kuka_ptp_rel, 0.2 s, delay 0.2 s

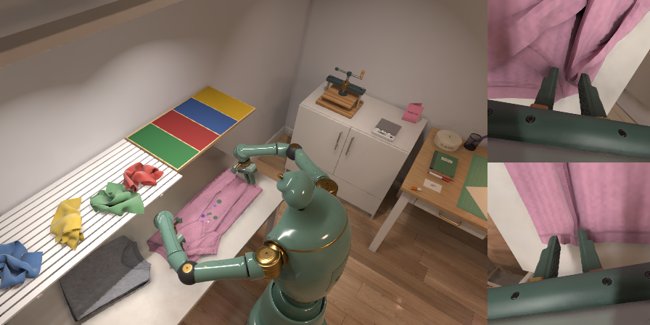R joints 101 36 -97 73 148 -126 -10, 537 -257 818, -42 -2 -91, 91 3 -42, 26. L joints 88 47 -76 76 148 -143 1, 518 334 819, -43 -2 -90, -90 -7 43, 28. Torso joints 201. Base. Camera -153 901 2302, 39 -60 -70, -79 -61 8

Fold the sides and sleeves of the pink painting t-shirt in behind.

R: PTP_REL {A1 0.95, A2 0.85, A3 0.23, A4 0.67, A5 -0.57, A6 0.83, A7 1.35}
R: GRIP(30.6)
L: PTP_REL {A1 1.11, A2 0.92, A3 0.21, A4 3.06, A5 -0.35, A6 1.17, A7 1.80}
L: GRIP(33.4)
